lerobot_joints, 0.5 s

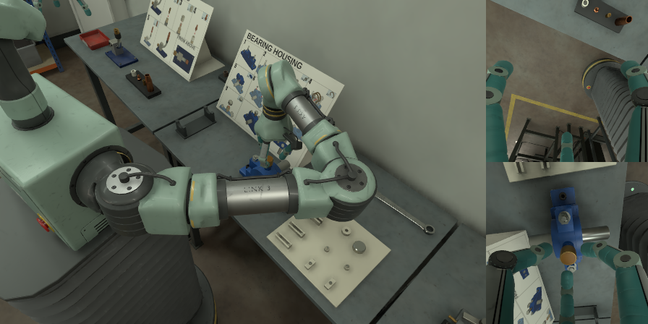R joints 89 53 -79 119 -129 124 72, 427 -251 142, 0 0 -100, -65 76 0, 43, tips 0 -30 146, 26 14 147, -25 15 147. L joints 154 71 -131 82 -135 148 -103, 379 555 324, 0 0 -100, 65 -76 0, 142, tips 0 82 147, 71 -41 147, -71 -41 147. Torso joints 363. Base. Camera -93 -565 792, 52 41 -75, 62 -78 0
{"right_j1.pos": 88.7, "right_j2.pos": 52.9, "right_j3.pos": -78.5, "right_j4.pos": 118.7, "right_j5.pos": -128.9, "right_j6.pos": 123.6, "right_j7.pos": 72.4, "right_grip.pos": 30, "right_thumb_x.pos": 0.0, "right_thumb_y.pos": -30.0, "right_thumb_z.pos": 146.3, "right_index_x.pos": 25.5, "right_index_y.pos": 14.3, "right_index_z.pos": 146.6, "right_middle_x.pos": -25.1, "right_middle_y.pos": 14.6, "right_middle_z.pos": 146.6, "left_j1.pos": 153.7, "left_j2.pos": 71.2, "left_j3.pos": -130.8, "left_j4.pos": 81.9, "left_j5.pos": -135.3, "left_j6.pos": 148.2, "left_j7.pos": -103.0, "left_grip.pos": 100, "left_thumb_x.pos": 0.0, "left_thumb_y.pos": 82.0, "left_thumb_z.pos": 146.6, "left_index_x.pos": 71.1, "left_index_y.pos": -41.0, "left_index_z.pos": 146.5, "left_middle_x.pos": -71.1, "left_middle_y.pos": -41.0, "left_middle_z.pos": 146.5, "t1.pos": 363.4, "forward.pos": 0.0, "left.pos": 0.0, "turn_left.pos": 0.0}

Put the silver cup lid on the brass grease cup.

{"right_j1.pos": 98.1, "right_j2.pos": 67.7, "right_j3.pos": -86.4, "right_j4.pos": 112.4, "right_j5.pos": -125.6, "right_j6.pos": 122.8, "right_j7.pos": 27.0, "right_grip.pos": 32, "right_thumb_x.pos": 0.0, "right_thumb_y.pos": -31.5, "right_thumb_z.pos": 146.3, "right_index_x.pos": 26.4, "right_index_y.pos": 14.8, "right_index_z.pos": 146.5, "right_middle_x.pos": -26.9, "right_middle_y.pos": 15.2, "right_middle_z.pos": 146.6, "left_j1.pos": 153.6, "left_j2.pos": 71.2, "left_j3.pos": -130.8, "left_j4.pos": 81.8, "left_j5.pos": -135.3, "left_j6.pos": 148.1, "left_j7.pos": -103.0, "left_grip.pos": 100, "left_thumb_x.pos": 0.0, "left_thumb_y.pos": 82.0, "left_thumb_z.pos": 146.6, "left_index_x.pos": 71.1, "left_index_y.pos": -41.1, "left_index_z.pos": 146.5, "left_middle_x.pos": -71.1, "left_middle_y.pos": -41.0, "left_middle_z.pos": 146.5, "t1.pos": 363.4, "forward.pos": -0.1, "left.pos": 0.0, "turn_left.pos": 0.0}
